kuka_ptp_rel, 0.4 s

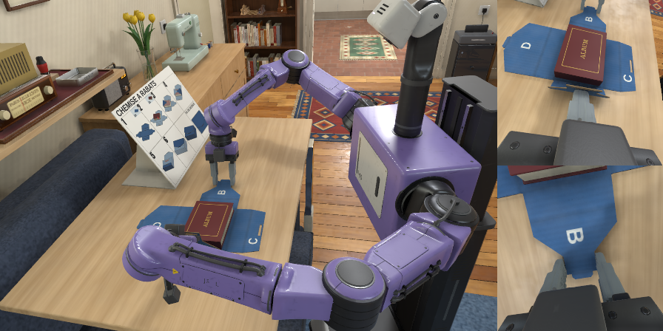R joints 127 48 53 102 -37 -81 -13, 517 -190 21, 4 21 -98, 98 -22 0, 45. L joints 99 40 86 63 -4 -102 -48, 594 151 92, -16 -74 -65, -98 21 0, 0. Torso joints 566. Base. Camera 457 772 685, -2 -84 -54, -100 7 -7

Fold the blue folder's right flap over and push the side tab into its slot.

R: PTP_REL {A1 -0.08, A2 3.92, A3 7.21, A4 -1.34, A5 7.79, A6 2.52, A7 -4.07}
R: GRIP(42.6)
L: PTP_REL {A1 -1.63, A2 -4.58, A3 1.28, A4 7.10, A5 -5.82, A6 12.92, A7 1.24}
L: GRIP(4.2)
